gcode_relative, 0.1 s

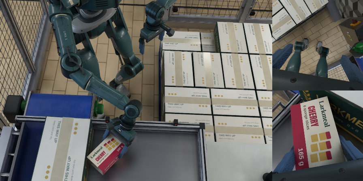R 616 -430 901, 5 -61 -79, -100 -9 0, 87. L 401 -4 1033, 0 0 -100, 0 -100 0, 110. Camera 1032 -725 2164, -37 38 -85, 68 73 2

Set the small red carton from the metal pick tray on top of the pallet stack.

T1 G91 G1 X-2.5 Y2.5 Z18.6 A-0.2 B0.0 C0.4 S78.8
T2 G91 G1 X-4.5 Y20.8 Z2.0
